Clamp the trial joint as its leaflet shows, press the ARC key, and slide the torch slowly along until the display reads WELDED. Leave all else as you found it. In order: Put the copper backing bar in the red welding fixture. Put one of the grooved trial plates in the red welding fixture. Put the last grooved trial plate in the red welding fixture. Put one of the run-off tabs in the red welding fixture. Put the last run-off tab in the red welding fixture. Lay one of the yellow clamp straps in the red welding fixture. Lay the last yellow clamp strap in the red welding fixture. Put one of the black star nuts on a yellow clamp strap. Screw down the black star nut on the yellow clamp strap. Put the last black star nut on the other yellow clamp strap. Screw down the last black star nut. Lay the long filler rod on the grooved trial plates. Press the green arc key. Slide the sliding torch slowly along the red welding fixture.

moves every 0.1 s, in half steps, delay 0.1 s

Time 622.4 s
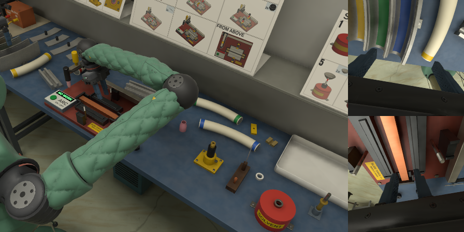C543 R440722513527593476550507586031e513651437 L301713592500600500580500439110e208712526

R567484554489486485500e449444522
R568510571493486478500e438454542
R568528580496488476500e440478557
R564536587500490477500e450506566
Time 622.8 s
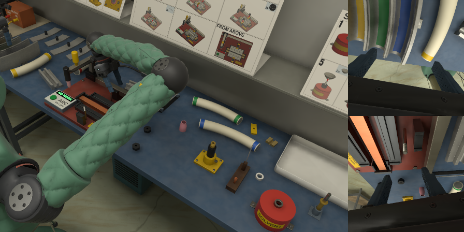C543 R454723527541587473543507590060e502640442 L301713592500600500579500439110e208712526

R559540590503492482500e464530569
R551540592505496489500e473544565
R544536594509500498500e478550562
R532530591511506507500
